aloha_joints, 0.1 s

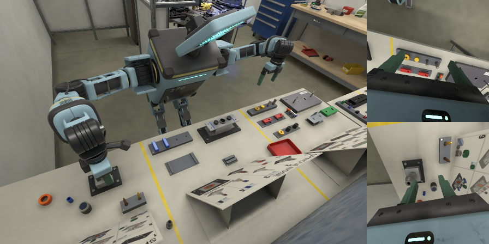R joints 145 67 -98 79 -83 107 -85, 508 -517 169, -1 1 -100, 99 11 -1, 52. L joints 130 98 -70 128 109 -114 35, 300 454 161, 0 -1 -100, -1 100 -1, 110. Torso joints 357. Base. Camera 844 -456 734, -57 37 -73, 46 88 8
[2.275, 1.711, -1.214, 2.233, 1.901, -1.983, 0.603, 1.00, 2.530, 1.177, -1.707, 1.373, -1.450, 1.863, -1.477, 0.48, 0.357, 0.000, 0.000, 0.000]

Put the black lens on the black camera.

[2.275, 1.710, -1.214, 2.232, 1.901, -1.983, 0.604, 1.00, 2.493, 1.166, -1.700, 1.196, -1.508, 1.842, -1.870, 0.48, 0.357, 0.000, 0.000, 0.000]
